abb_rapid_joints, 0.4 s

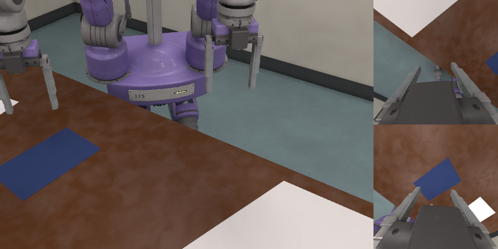R joints 18 10 78 4 79 -18, 444 -323 178, 0 0 -100, -1 -100 0, 80. L joints -10 18 67 -2 78 8, 500 89 214, 1 -1 -100, -3 -100 1, 80. Torso joints 155. Camera 1171 -126 644, -78 14 -61, 18 98 -1
T_ROB_R: MoveAbsJ [18.1,10.3,77.9,3.6,79.1,-18.1], vmax, fine, tool0;
T_ROB_R: g_MoveTo 80.0;
T_ROB_L: MoveAbsJ [-9.9,18.4,67.0,-1.7,77.9,8.3], vmax, fine, tool0;
T_ROB_L: g_MoveTo 80.0;
Set_torso [155.0];

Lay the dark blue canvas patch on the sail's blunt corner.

T_ROB_R: MoveAbsJ [20.9,10.3,78.2,4.1,79.4,-18.2], vmax, fine, tool0;
T_ROB_L: MoveAbsJ [-19.6,11.4,74.5,-3.1,73.7,7.8], vmax, fine, tool0;
